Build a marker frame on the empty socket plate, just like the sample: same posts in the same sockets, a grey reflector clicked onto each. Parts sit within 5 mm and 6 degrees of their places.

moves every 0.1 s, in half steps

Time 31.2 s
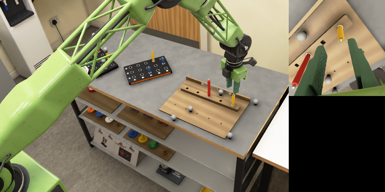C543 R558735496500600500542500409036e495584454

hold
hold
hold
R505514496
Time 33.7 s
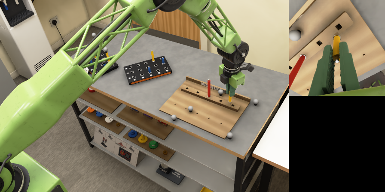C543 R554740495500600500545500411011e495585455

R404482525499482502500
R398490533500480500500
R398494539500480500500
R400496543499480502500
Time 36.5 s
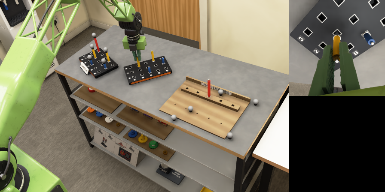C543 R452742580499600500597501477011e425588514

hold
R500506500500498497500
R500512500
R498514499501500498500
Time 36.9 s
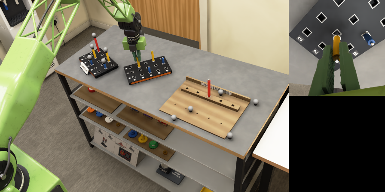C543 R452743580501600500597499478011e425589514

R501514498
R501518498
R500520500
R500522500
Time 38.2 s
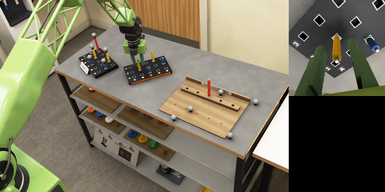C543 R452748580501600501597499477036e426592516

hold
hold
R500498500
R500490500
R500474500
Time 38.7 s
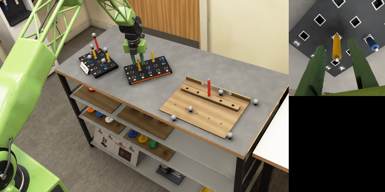C543 R452747580501600500597499477036e426592515

R504452495
R509430492
R530424477
R557438457
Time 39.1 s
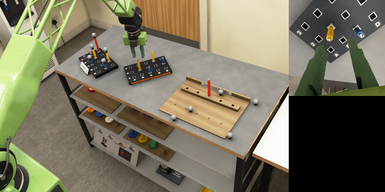C543 R457733576501600501597499477036e426581510

R577458440
R585470433
R586476432
R587482430
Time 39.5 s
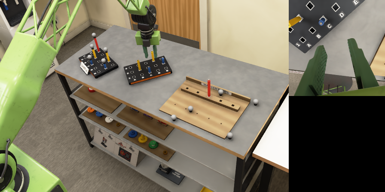C543 R475727562501600501597500477036e437574500

R587486430
R587486430
R589488431499500502500
R589490431
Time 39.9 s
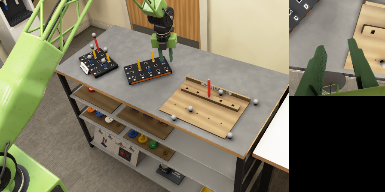C543 R493724547500600501597500477036e450570490

R587490430
R587490430
R587492430
R590494430
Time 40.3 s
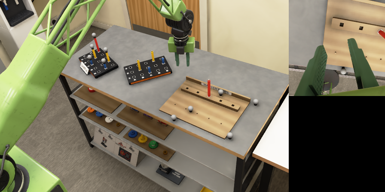C543 R512722531500600500597500477036e462569479

R589496431
R587498430
R582502434
R573508442
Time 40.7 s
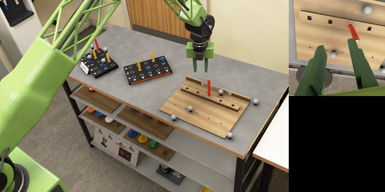C543 R529722517500600501597500477036e474569468

R553516459
R528524479
R510522493
hold
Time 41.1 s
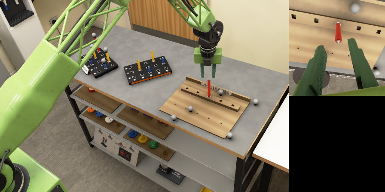C543 R535726513500600500597500477036e479573465

hold
hold
hold
R503516500
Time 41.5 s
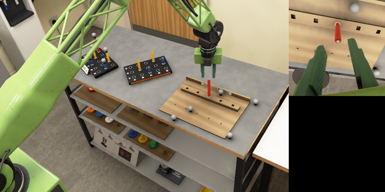C543 R535726513500600500597500477036e479573465

R504532501
R504548501
R502552501
R500546500
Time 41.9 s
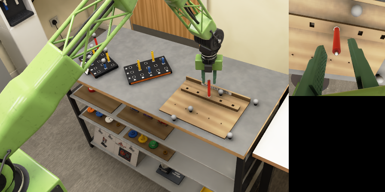C543 R536736513500600500597500477036e482580467

R500532500
R498514499
R500504500
hold
hold
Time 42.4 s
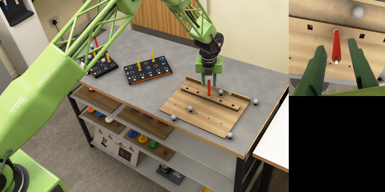C543 R536739513500600500597500477036e483583468

R500500500500500500464
hold
hold
hold
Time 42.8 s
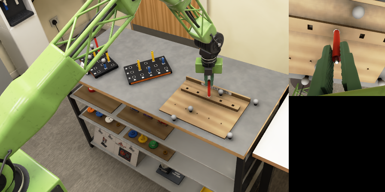C543 R536739513500600500597500477012e483583468

hold
hold
R500496500
R500482500
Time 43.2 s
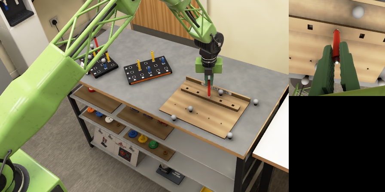C543 R536739513500600500597500477011e483583468

R496468499
R476460499500504500500
R450460503500508500500
R423468513500512500500
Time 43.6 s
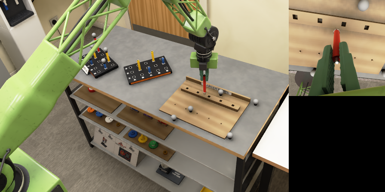C543 R529730513500600501596500473011e479575467

R404482521499514502500
R400492530497516500500
R399494535499516502500
R400494540500516500500
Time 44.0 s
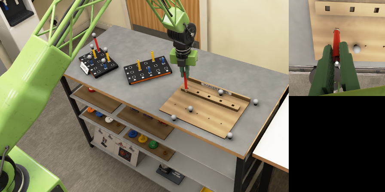C543 R507729520500600500593500462011e467568474

R402496544500516500500
R406498549500514500500
R408498553499514502500
R410498557499516502500
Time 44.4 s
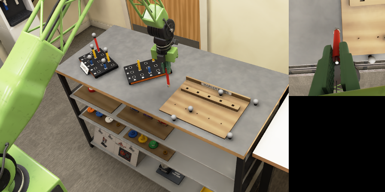C543 R487728531500600499588500452011e454565483

R413498560502516501500
R415498561502516501500
R417498565500516500500
R419502569500514500500
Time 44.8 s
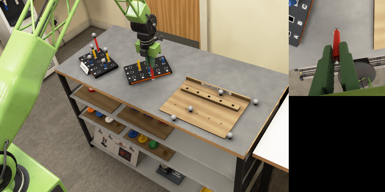C543 R469728545500600499581500442011e441565493

R421502573500514500500
R425500577502516501500
R427502578502516501500
R432504581500516500500
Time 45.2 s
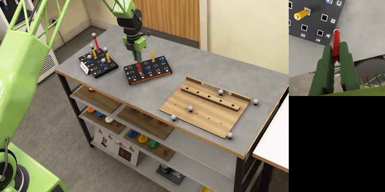C543 R454728561500600500574500433011e428569502

R435504584500514500500
R440506587500514500500
R447508585502516501500
R457512580503514500500
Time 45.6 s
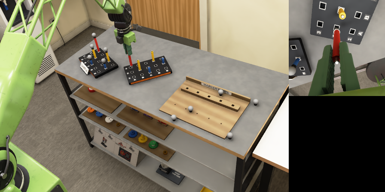C543 R442729580500600500566500425011e418576510

R471516568501510498500
R483522542500506500500
R494522521502504501500
R501514506
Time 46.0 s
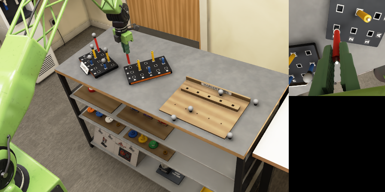C543 R439734588500600500563500422011e414583516

hold
hold
hold
R500504500498500499500
R500510500
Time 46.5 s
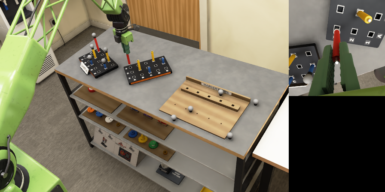C543 R439734588500600500563500422011e415584516

R498516499
R498516499501500498500
R500518500
R500520500
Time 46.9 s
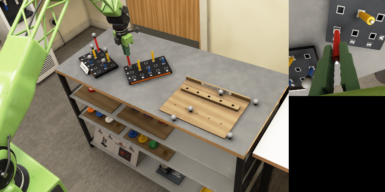C543 R439737588501600500563500422011e414586517

R500518500
R500512500
hold
hold
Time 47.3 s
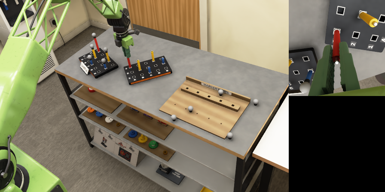C543 R439740588501600500563500422011e415588518

R500502500500500500533
hold
hold
hold
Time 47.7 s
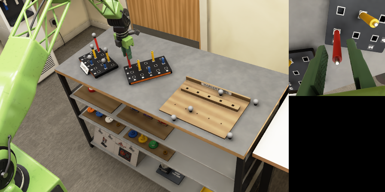C543 R439740588501600500563500422039e415588518

hold
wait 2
R500498500
R500488500
R501474498
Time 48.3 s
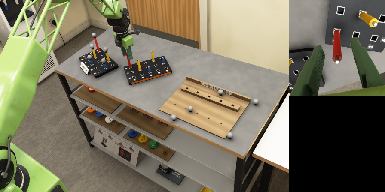C543 R439739588501600500563500422044e415587518

R505454496
R513434492500498500500
R536434479500496500500
R566454459500496500500
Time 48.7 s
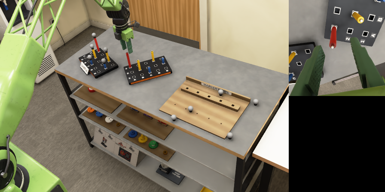C543 R442727586501600500564500423044e416578513

R589482447499496502500
R596498442499494502500
R594504441500494500500
R594510441500494500500
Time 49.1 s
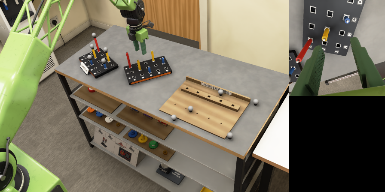C543 R461725573500600500567500426044e429575505

R596514442500494500500
R596516442498494499500
R594516441498494499500
R594518441500494500500
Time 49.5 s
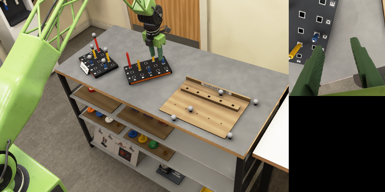C543 R481728561500600500570500429044e443576498

R594520441500494500500
R593520442500494500500
R593520442500494500500
R596522442500494500500
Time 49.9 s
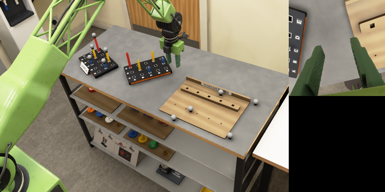C543 R501733548500600500574500432044e458579490

R595522443500494500500
R593522442500494500500
R591522441500494500500
R593522442500494500500
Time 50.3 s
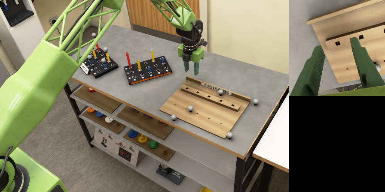C543 R521738535499600500577501436044e472585482

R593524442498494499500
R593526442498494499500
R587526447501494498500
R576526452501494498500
